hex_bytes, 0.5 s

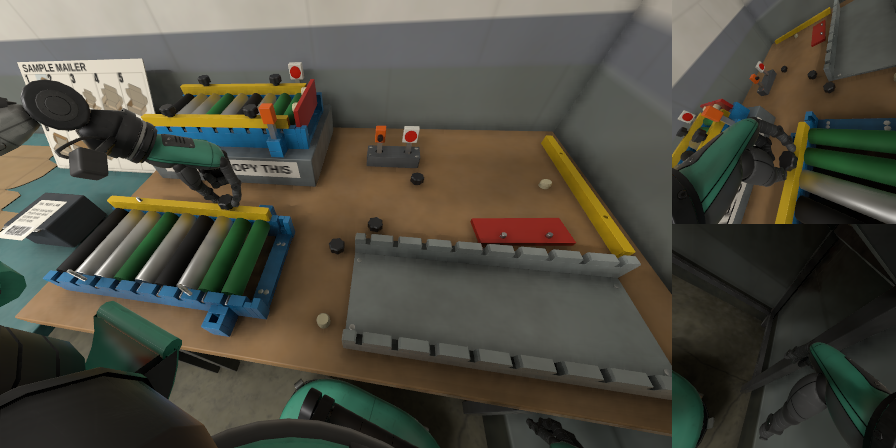R 326 645 -60, 0 100 0, 40 0 92, 96, tips 15 -12 123, 21 106 124, 4 106 125, -13 107 122, -28 104 102. L -229 303 317, 0 100 0, -86 0 -50, 4, tips -1 -34 124, 30 -62 125, 7 -44 70, -10 -41 63, -21 -40 57. Base. Head 24 42. Camera 1248, -5 77 63, 100 7 0

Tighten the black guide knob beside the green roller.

800800800800800800000800800800800800800800800800800800800800800800800800800800800800CA98E1890803737776801800800800800800800800800800800800800800800
